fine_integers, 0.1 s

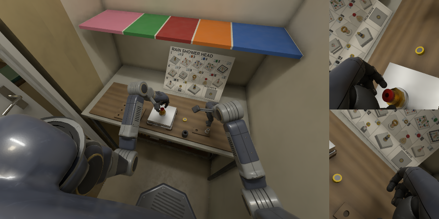R 521 -29 143, 0 -1 -100, 97 25 0, 32, tips 16 14 108, 16 79 109, 6 44 74, -10 40 66, -21 39 60. L 516 220 104, 0 0 -100, -86 51 0, 20, tips 15 -22 124, 15 -72 125, 6 -43 74, -10 -41 65, -22 -40 59. Camera 102 29 689, 56 24 -80, 39 -92 0
52056,-2896,14269,19154,24839,-73,3230,1551,1424,10816,1582,7943,10928,636,4365,7444,-968,4022,6581,-2111,3914,5954,51625,21984,10367,-15596,27245,43,1993,1504,-2247,12408,1536,-7154,12545,635,-4325,7392,-1030,-4135,6458,-2214,-4022,5854

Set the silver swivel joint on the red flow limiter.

52049,-2907,14272,19152,24837,-81,3214,1544,1403,10819,1583,7958,10932,629,4344,7368,-974,4018,6544,-2104,3921,5974,51545,21942,10995,-15594,27240,41,1966,1525,-2171,12409,1531,-7134,12541,632,-4336,7416,-1030,-4035,6659,-2112,-3920,5927
